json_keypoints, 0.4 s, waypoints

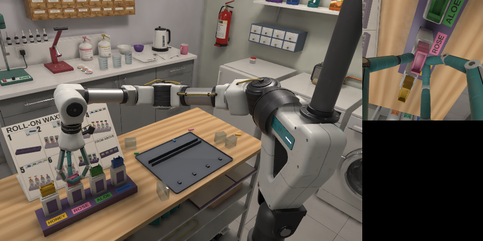R 658 -216 154, 13 3 -99, -38 93 -2, 15, tips 0 -23 199, 9 6 197, 0 8 199. Base. Camera 395 517 811, -13 -86 -49, -99 11 6
{"arm": {"points": [642.2, -220.3, 272.8, 664.3, -232.4, 154.2, 651.1, -200.3, 153.5], "thumb": [0.0, -22.5, 198.6], "index": [9.3, 5.7, 197.3], "middle": [-0.4, 7.8, 199.0]}, "base": [0.0, 0.0, 0.000]}

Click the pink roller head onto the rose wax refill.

{"arm": {"points": [642.2, -220.3, 273.0, 665.8, -235.9, 154.4, 649.7, -196.6, 153.7], "thumb": [0.0, -29.2, 198.2], "index": [16.1, 9.1, 197.0], "middle": [-9.1, 11.2, 198.3]}}
